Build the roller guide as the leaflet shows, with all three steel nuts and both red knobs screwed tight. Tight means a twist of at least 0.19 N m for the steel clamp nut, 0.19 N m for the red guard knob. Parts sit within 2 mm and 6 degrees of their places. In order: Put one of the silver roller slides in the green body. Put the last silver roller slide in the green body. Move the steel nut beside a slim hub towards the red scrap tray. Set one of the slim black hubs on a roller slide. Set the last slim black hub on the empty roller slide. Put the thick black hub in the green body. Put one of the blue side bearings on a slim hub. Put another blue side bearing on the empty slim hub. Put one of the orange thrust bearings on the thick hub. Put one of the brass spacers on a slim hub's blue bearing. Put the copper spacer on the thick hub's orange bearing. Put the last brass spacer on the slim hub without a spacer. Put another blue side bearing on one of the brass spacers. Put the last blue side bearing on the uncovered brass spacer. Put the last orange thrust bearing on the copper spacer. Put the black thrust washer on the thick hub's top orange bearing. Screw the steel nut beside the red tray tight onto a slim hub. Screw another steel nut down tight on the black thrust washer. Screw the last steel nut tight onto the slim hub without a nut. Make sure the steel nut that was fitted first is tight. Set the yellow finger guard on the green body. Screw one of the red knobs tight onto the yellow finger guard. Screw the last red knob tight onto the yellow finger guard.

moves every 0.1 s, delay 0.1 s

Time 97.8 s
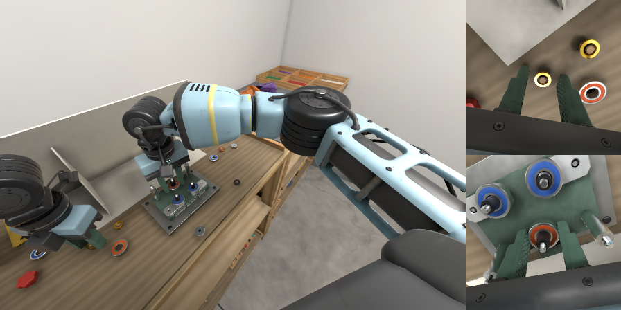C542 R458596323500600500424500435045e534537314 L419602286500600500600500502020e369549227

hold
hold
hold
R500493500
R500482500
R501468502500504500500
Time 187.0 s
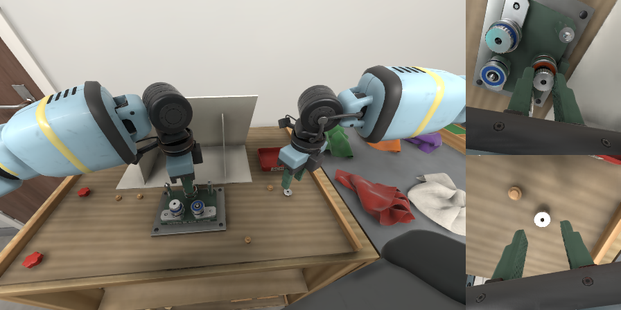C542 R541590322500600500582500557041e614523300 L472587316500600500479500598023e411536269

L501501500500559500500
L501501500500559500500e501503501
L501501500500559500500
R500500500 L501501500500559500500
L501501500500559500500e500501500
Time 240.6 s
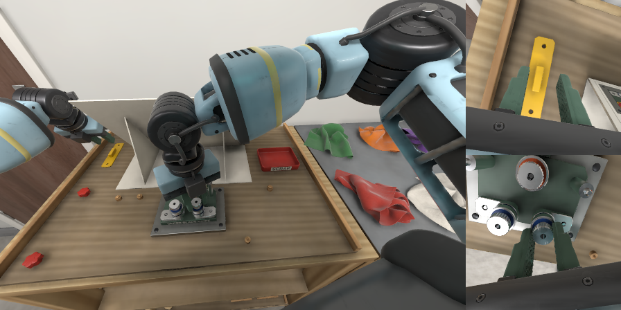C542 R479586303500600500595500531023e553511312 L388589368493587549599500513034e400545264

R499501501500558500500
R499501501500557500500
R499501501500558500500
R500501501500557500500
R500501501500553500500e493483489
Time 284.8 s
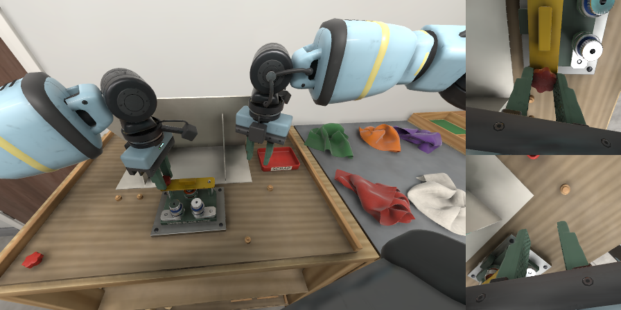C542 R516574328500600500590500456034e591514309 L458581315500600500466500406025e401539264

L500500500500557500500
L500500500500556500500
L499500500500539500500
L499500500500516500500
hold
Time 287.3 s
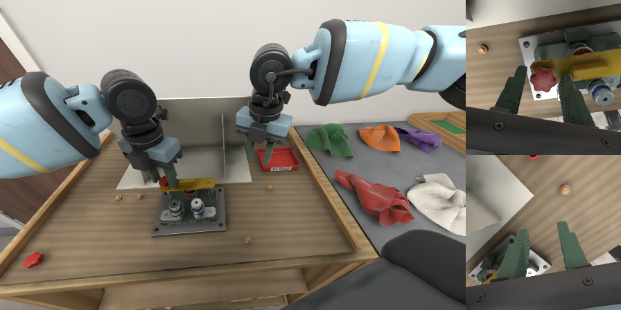C542 R516574328500600500590500456034e591514309 L458581315500600500600500490039e401536264

L500500500500442500500e498495498
Re499497499 L500500499500443499500
L500500499500442500500
L500499500500443500500
L500502500500443500500
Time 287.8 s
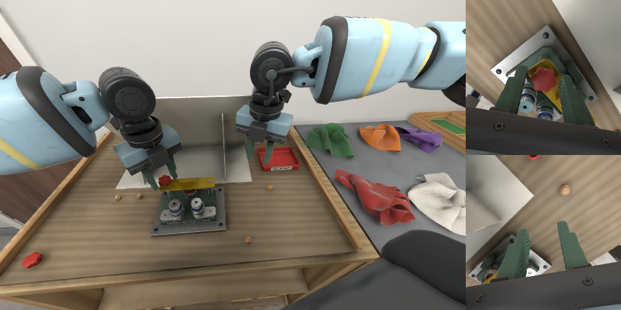C542 R517574328500600500590500456034e591513309 L458581315500600500555500584039e401533264

L500500500500442500500
L500499500500442500500e500494499
L500499500500451500500
L500500500500474500500
hold
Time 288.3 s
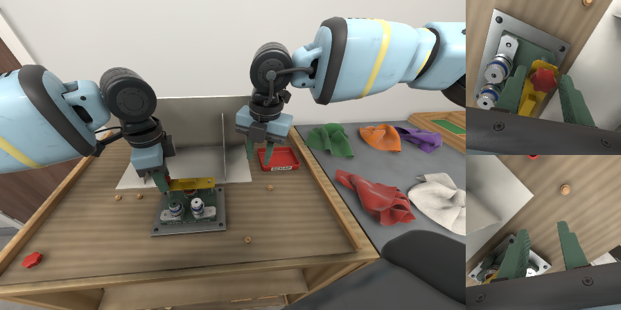C542 R517574328500600500590500456034e591513308 L458581315500600500461500592039e401532263

L500500500500499500500
hold
hold
L500500500500501500460
hold
hold
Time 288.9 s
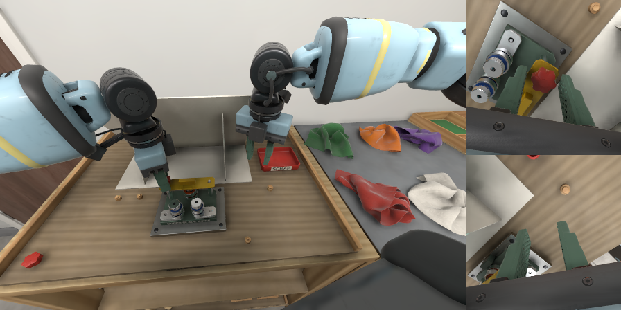C542 R517574328500600500590500456034e591513308 L458581315500600500459500591027e401532263

hold
L500500500500509500500
L500500500500531500500
L501500500500549500500e500501500
L501500500500556500500
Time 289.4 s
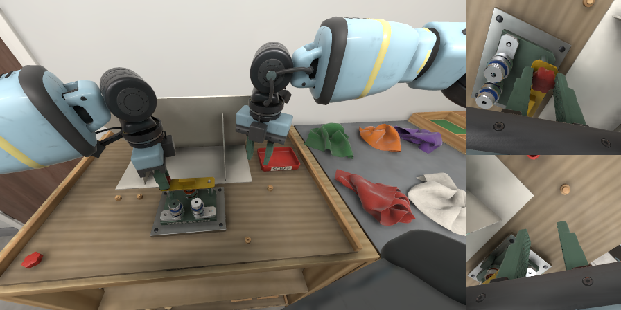C542 R517574328500600500590500456034e591513308 L458581315500600500489500599025e401532263

L501500500500558500500
L500500499500558499500
L500500499500558499500e499503500
L500500499500558500500
L500501500500558500500
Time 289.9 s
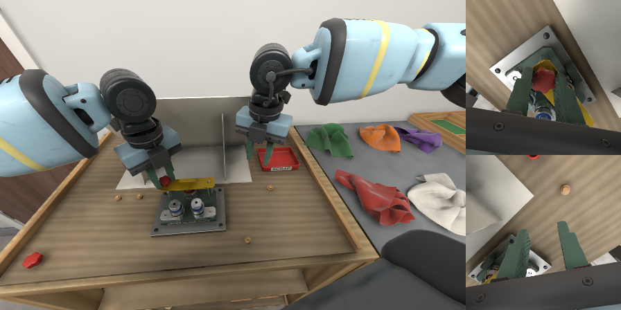C542 R516574328500600500590500456034e591513308 L458581315500600500583500556025e401535264

L500500500500558500500e501502501
L500500500500558500500
L500500499500558500500
L500500499500558500500
L500500499500558500500e501501501
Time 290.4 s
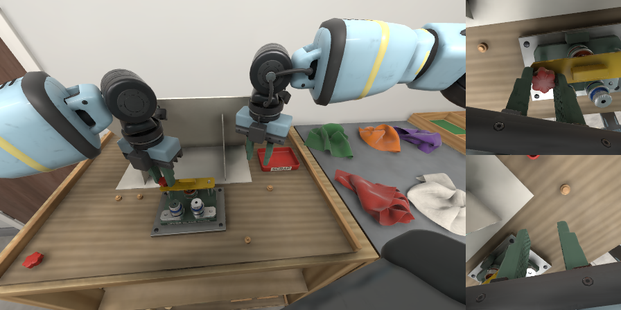C542 R516574328500600500590500456034e591513308 L458581315500600500588500452025e401537264

L500500499500557500500
L500500499500557500500
L500500499500558500500e501501501
L500500499500558500500
L500500499500558500500
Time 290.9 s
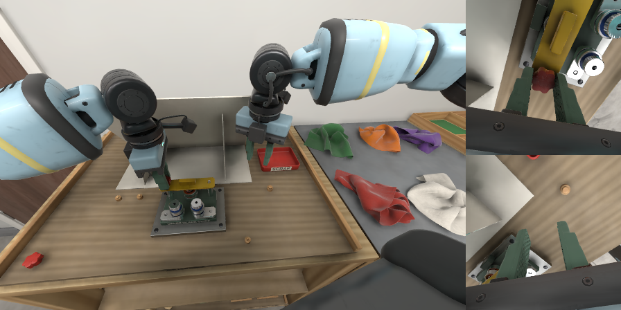C542 R516574328500600500590500456034e591513308 L458581315500600500498500400025e401538264

L500500499500558500500e501501501
L500501499500558500500
L500501499500558500500
L500500499500550500500
L500500499500526500500
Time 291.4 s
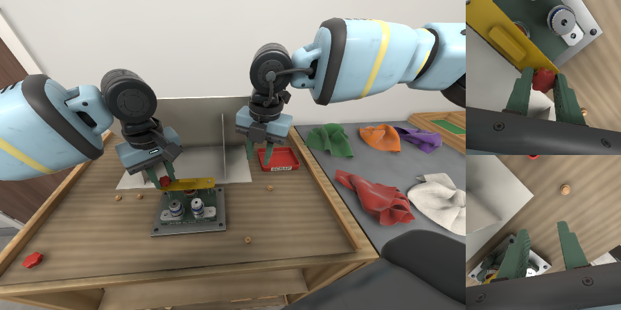C542 R516574328500600500590500456034e591513308 L458581315500600500411500454025e401540264

hold
hold
L500500499500500500515
hold
hold
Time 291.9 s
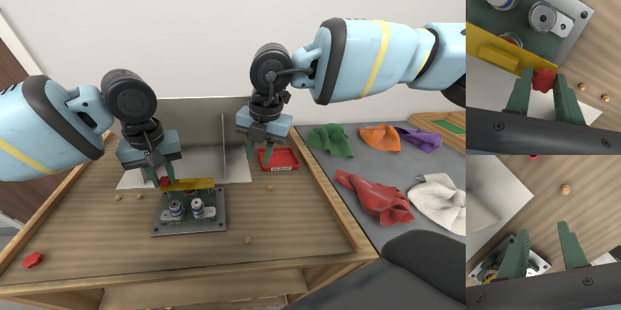C542 R516574328500600500590500456034e591513308 L458581315500600500405500468033e401540264

hold
L500501501500498500500e500496500
L500500501500480500500
L499499500500457500500
L500499500500445500500
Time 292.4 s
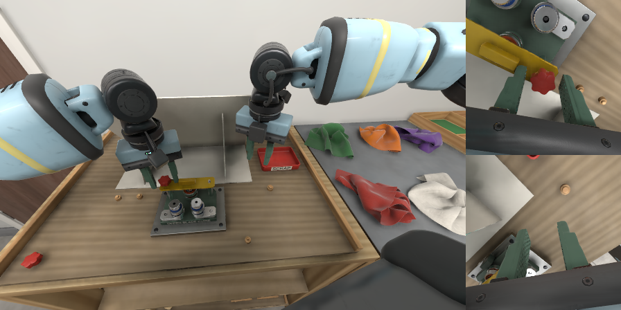C542 R517574328500600500590500456034e591513308 L458581315500600500414500449040e401538264

L500500500500442500500e499497499
L500500501500443500500
L500500501500443500500
L501500500500443500500e502497501
L501500500500442500500
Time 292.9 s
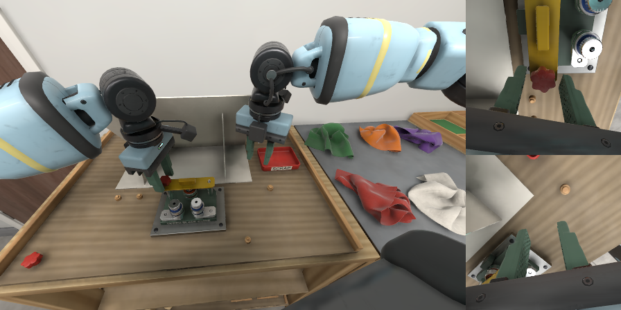C542 R517574328500600500590500456034e591513308 L458581315500600500505500400040e401538264

L500500500500443500500e499497499
L500501499499442500500
L500499500500443500500e498496498
L500499500500443500500
L500500500500442500500
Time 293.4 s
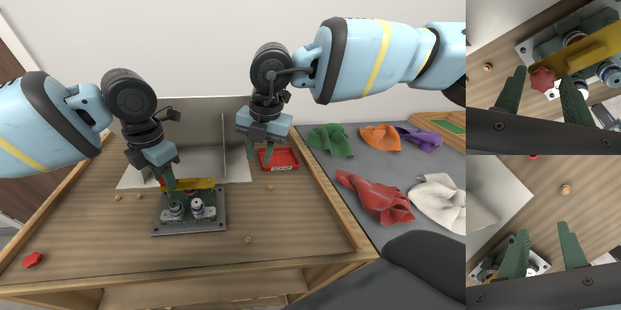C542 R517574328500600500590500456034e591513308 L458581315500600500591500458040e401536264

L500501500500442500500e499497499
L500500500500442500500
L500500500500443500500
L500499500500442500500e501495500
L500500500500442500500
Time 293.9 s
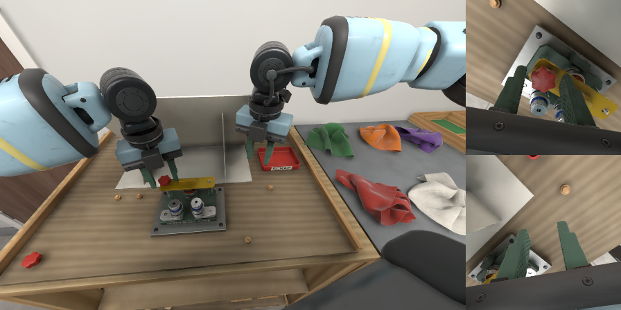C542 R517574328500600500590500456034e591513308 L458581315500600500579500561040e401534264

L500500500500442500500
L500501500500442500500e501495500
L500500501500442500500
L500499501501444500500
L500501500500463500500
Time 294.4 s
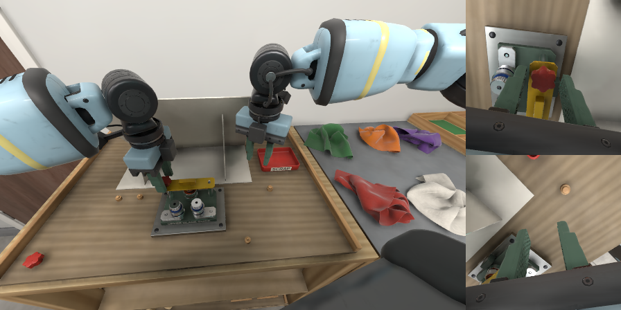C542 R516575328500600500590500456034e591513309 L458581315500600500482500598040e401533264

L499500500500485500500
hold
hold
L501500500500501500460
hold
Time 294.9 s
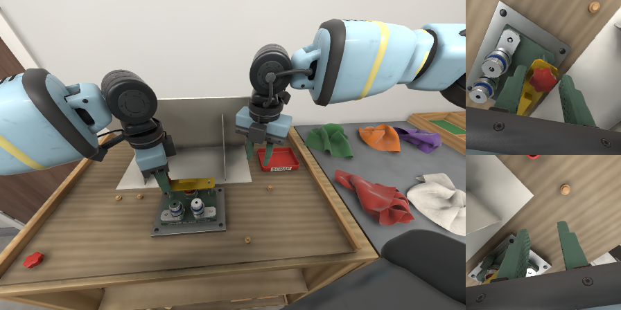C542 R516575328500600500590500456034e591513309 L458581315500600500459500591040e401533264

L500500500500500500500
hold
L500500500500501500500
L500500500500519500500e499498499
L500500500500543500500
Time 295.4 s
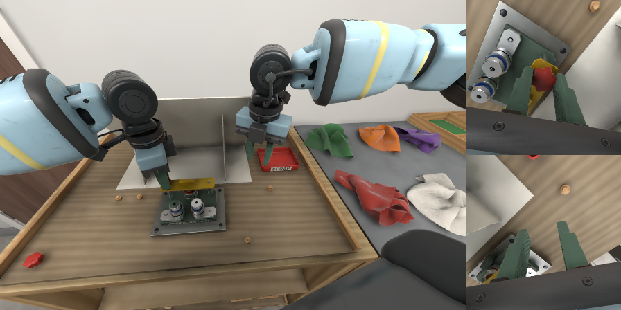C542 R516575328500600500590500456034e591513309 L458581315500600500463500593025e401533264

L499500500500555500500
L499500500500557500500e499504500
L499500500500557500500
L500500500500558500500e501502501
L500500500500559500500
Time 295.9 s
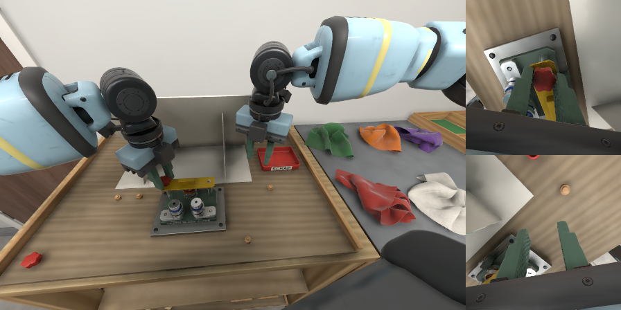C542 R517574328500600500590500456034e591513308 L458581315500600500561500579025e401534264

L500501500500557500500
L500501500500557500500e498503499
L500501500500558500500
L500500500500558500500
L500500500500559500500e500502500
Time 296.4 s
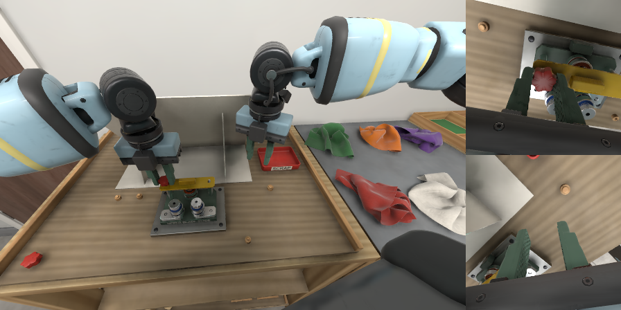C542 R517573328500600500590500456034e591513308 L458580315500600500598500482025e401536264

L500500500500558500500
L501501500500558500500
L501501500500557500500e501503501
L501501500499557500500
L501501500499558500500e500502500
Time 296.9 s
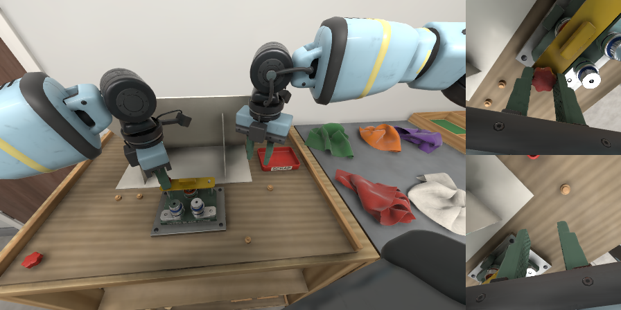C542 R517574328500600500590500456034e591513308 L458581315500600500530500405025e401538264

L501501500500558500500
L501501500500558500500e500501500
L501501500499558500500
L501501500499558500500
L501501499500556500500e500501500
